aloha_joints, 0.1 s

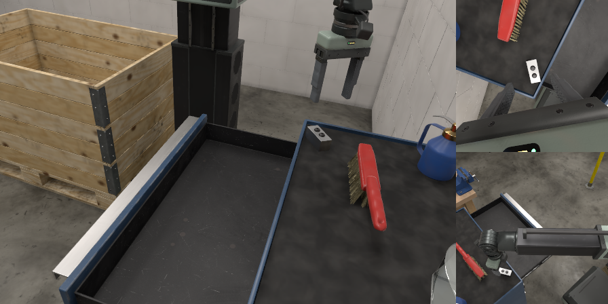R joints -49 257 0 -90 12, 560 587 1101, 0 0 -100, 60 -80 0, 75. Torso joints 857. Camera 1358 575 1456, -78 -23 -58, -31 95 6
[-0.855, 0.257, 0.003, -1.570, 0.216, 0.68, 0.857]

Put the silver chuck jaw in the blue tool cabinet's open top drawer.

[-0.855, 0.257, 0.003, -1.570, 0.216, 0.68, 0.829]
